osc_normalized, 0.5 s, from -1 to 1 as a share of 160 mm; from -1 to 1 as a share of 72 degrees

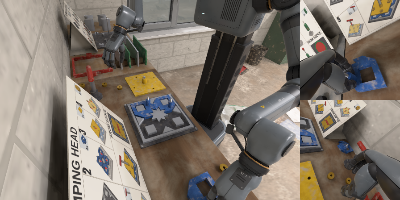R 532 -252 914, 0 0 -100, 97 26 0, 44, tips 17 17 123, 26 77 124, 6 77 124, -15 77 121. L 643 409 815, 0 1 -100, -100 0 0, 13, tips 16 -31 123, 25 -61 125, 6 -61 125, -13 -55 121. Camera 906 402 1324, -51 -55 -66, -75 66 2

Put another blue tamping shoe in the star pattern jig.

[0.000, 0.000, 0.000, 0.000, 0.000, 0.000, 0.09, 0.000, 0.000, 0.000, 0.000, 0.000, 0.000, 0.000, 0.000, 0.000, 0.000, 0.000, 0.000, -0.069, -0.181, 0.203, -0.011, 0.000, -0.141, 1.00, 0.008, -0.040, -0.026, 0.000, 0.030, -0.013, 0.000, 0.012, -0.002, 0.000, 0.000, 0.000]
